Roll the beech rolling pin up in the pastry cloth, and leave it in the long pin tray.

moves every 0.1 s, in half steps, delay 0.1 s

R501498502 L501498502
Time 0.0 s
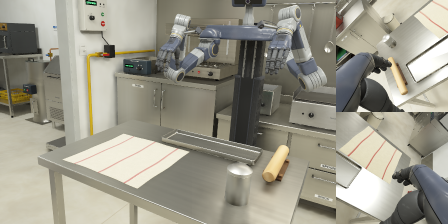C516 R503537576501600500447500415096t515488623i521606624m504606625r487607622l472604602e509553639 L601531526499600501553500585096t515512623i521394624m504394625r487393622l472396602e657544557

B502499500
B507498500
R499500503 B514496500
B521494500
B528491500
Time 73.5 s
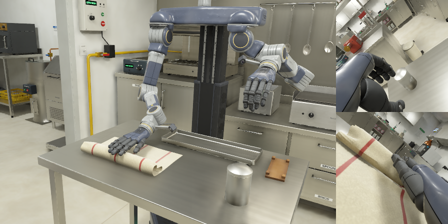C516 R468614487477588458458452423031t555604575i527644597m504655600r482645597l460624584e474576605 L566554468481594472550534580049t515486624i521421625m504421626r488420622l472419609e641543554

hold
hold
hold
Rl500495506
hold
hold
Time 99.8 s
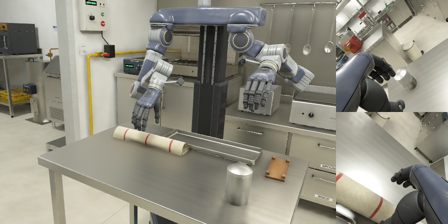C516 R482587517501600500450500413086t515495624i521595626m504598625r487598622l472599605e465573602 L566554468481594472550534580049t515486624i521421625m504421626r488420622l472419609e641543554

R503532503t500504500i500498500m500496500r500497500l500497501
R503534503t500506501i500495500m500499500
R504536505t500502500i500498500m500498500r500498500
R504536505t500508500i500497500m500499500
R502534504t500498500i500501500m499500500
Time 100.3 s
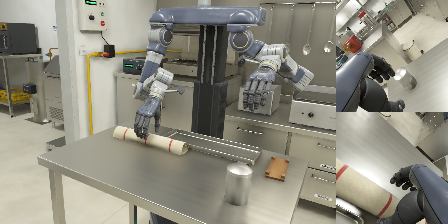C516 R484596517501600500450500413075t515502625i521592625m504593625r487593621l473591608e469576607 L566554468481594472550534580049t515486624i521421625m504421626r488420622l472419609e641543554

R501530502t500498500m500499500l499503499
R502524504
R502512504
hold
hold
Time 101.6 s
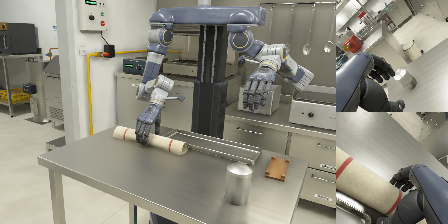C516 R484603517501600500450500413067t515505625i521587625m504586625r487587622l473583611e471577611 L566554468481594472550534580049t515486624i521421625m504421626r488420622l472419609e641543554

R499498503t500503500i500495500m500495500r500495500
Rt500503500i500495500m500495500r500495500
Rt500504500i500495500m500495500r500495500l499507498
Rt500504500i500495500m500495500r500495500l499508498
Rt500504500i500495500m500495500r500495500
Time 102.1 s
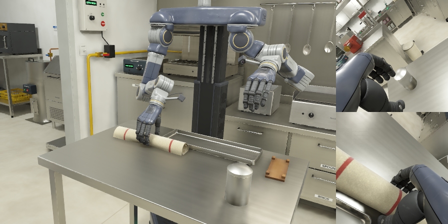C516 R484603517501600500450500413055t515509625i521580626m504579626r487579622l473583611e471577611 L566554468481594472550534580049t515486624i521421625m504421626r488420622l472419609e641543554

Rt500504500i500495500m500495500r500495500
Rt500505500i500495500m500495500r500495500
Rt500505500i500495500m500494500r500495500
Rt500505500i500495500m500494500r500495500
Ri500494500m500494500r500495500
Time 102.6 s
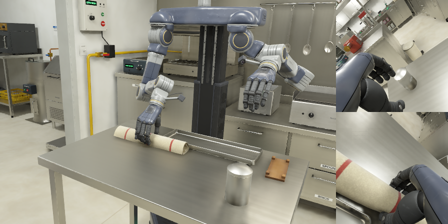C516 R484602517501600500450500413042t515515625i521572626m504572626r487572622l472590609e471577611 L566554468481594472550534580049t515486624i521421625m504421626r488420622l472419609e641543554

Rt500501499i500494499m500493499r500495500
Ri500493499m500493499r500494500
Rt499502500i500493500m500493499r500494500
Rt499502500m500493499r500494500
Ri500494500m500493499r500493499
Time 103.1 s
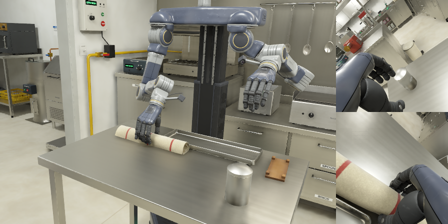C516 R484603517501600500450500413041t516510624i521567626m504566626r487566622l472590609e471577611 L566554468481594472550534580049t515486624i521421625m504421626r488420622l472419609e641543554

Rt499503500i500492499m500493499r500493499
Rt499503500i500492499m500493499r500493499
Rt499503500i500492499m500493499r500493499
Rt499503500i500492499m500493499r501493499
Rt499503500i500492499m500493499r501493499
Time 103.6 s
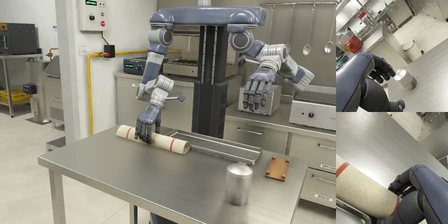C516 R484602517501600500450500413041t516504624i521560626m504560626r487559622l472590609e471577611 L566554468481594472550534580049t515486624i521421625m504421626r488420622l472419609e641543554

Ri500497499m500493499r501493499
R499496503t499504500m500493499r500493499
R501490502t499504500i500497499m500497498r500493499
R501482502t499514500i500491497m500495497r500496498e487494490
R498474501t499525499i499486495m501493495r501494497l501499500
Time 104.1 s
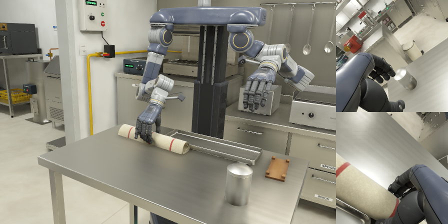C516 R484602517501600500450500413041t517500624i521558626m504556627r487554623l472590609e471577611 L566554468481594472550534580049t515486624i521421625m504421626r488420622l472419609e641543554

R496470502t499533497i499483493m501491495r501494497
R498468501r501495498
R501470502l501498500
R499472503
R499476503
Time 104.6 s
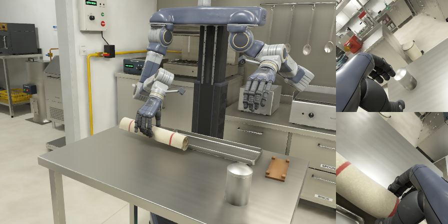C516 R484594517501600500450500413040t518501624i522557626m504556626r487554623l472589609e468575607 L566554468481594472550534580049t515486624i521421625m504421626r488420622l472419609e641543554

R501478502l500498500
R501484502
Ri498482493
R499496503l500498500
hold
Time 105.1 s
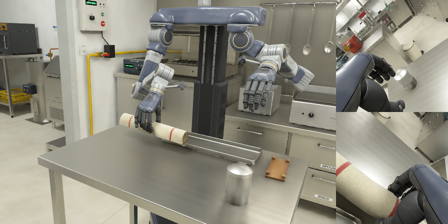C516 R484590517501600500450500413040t518502624i521557626m504556626r487554623l472585609e467574604 L566554468481594472550534580049t515486624i521421625m504421626r488420622l472419609e641543554

Rt499532497m500490496
Rl500499500
Rl500499500
Ri500481493m502489495l500499500
Rt498532497l500499500
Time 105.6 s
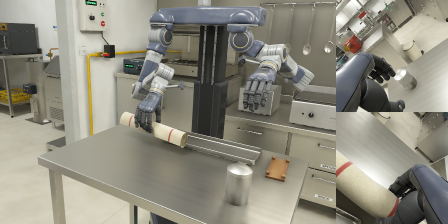C516 R484590517501600500450500413040t519502624i520558626m503556626r487553623l472583609e467574604 L566554468481594472550534580049t515486624i521421625m504421626r488420622l472419609e641543554

Rl500499500
Rt498533497m500489495l500499500
Rl500499500
Rl501498500
hold
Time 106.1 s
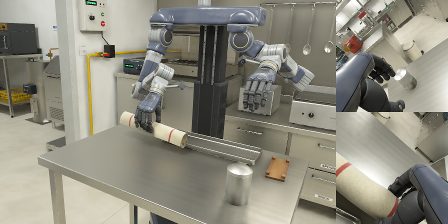C516 R484590517501600500450500413040t519502624i521557627m504555627r487553623l472581609e466574604 L566554468481594472550534580049t515486624i521421625m504421626r488420622l472419609e641543554

hold
Rl500499500
Rr501495498
Rl500499500
Rl500499500
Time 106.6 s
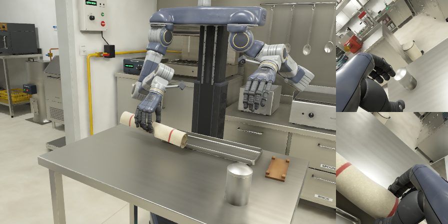C516 R484590517501600500450500413040t519502624i521557627m504555627r487553623l473580609e467574604 L566554468481594472550534580049t515486624i521421625m504421626r488420622l472419609e641543554

Ri499481492
Rl500499500
Rl500499500
Ri496482493r501494497
Rl500499500
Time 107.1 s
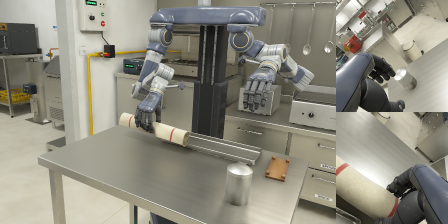C516 R484590517501600500450500413040t519501624i524556626m504555626r487553623l472578609e467574604 L566554468481594472550534580049t515486624i521421625m504421626r488420622l472419609e641543554

Rl500498500
Rr501495498
hold
Rl500498500
hold
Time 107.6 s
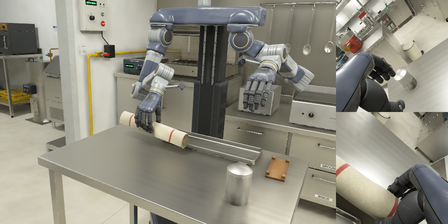C516 R484590517501600500450500413040t519501624i522557627m503555627r487553623l472576609e467574604 L566554468481594472550534580049t515486624i521421625m504421626r488420622l472419609e641543554

hold
Rl500498500
hold
hold
Rl500498500
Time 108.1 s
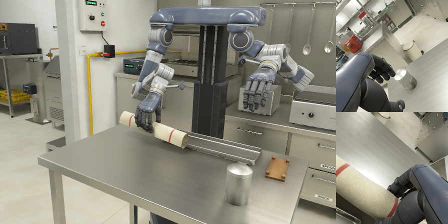C516 R484590517501600500450500413040t519501624i522557627m503555627r487553623l472573609e467574604 L566554468481594472550534580049t515486624i521421625m504421626r488420622l472419609e641543554

hold
hold
Rl501498500
hold
hold
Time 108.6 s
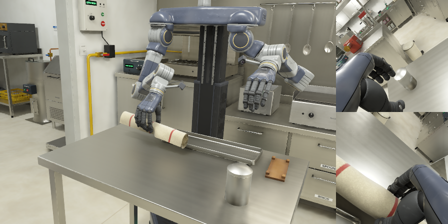C516 R484590517501600500450500413040t519501624i522557627m503555627r487553623l472571609e467574604 L566554468481594472550534580049t515486624i521421625m504421626r488420622l472419609e641543554

Rl500499500
hold
Rl500499500
Rl500499500
hold
